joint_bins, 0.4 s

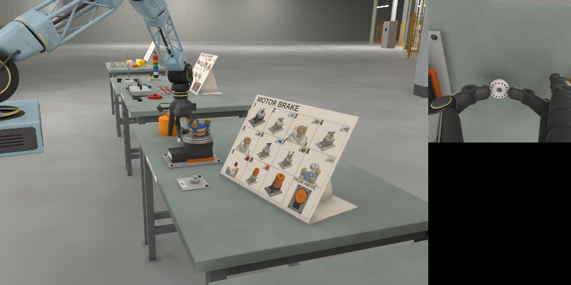R joints -17 54 19 88 -23 41 -36, 708 373 33, 0 0 -100, 13 99 0, 31, tips 0 -29 158, 30 108 170, 0 25 160, -30 105 171. Torso joints 530. Base. Camera 186 -1097 472, 40 87 -28, 91 -42 0

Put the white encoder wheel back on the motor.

129 126 129 129 129 130 128 28 128 128 128 128 123 130 128 128 128 128 124 130 128 128 128 128
